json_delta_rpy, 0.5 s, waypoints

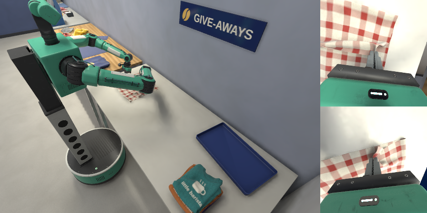R 539 -150 35, -33 4 -94, -94 6 34, 2. L 555 135 34, -34 0 -94, 7 100 -2, 2. Base. Camera -102 -1144 950, 48 55 -69, 75 -66 0

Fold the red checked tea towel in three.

{"right": {"position": {"x": 1.7, "y": -1.6, "z": -7.5}, "rotation": {"roll": -1.3, "pitch": -2.9, "yaw": 0.4}, "grip": 0.00}, "left": {"position": {"x": 1.7, "y": -2.5, "z": -7.1}, "rotation": {"roll": 1.1, "pitch": -3.4, "yaw": 0.1}, "grip": 0.00}}
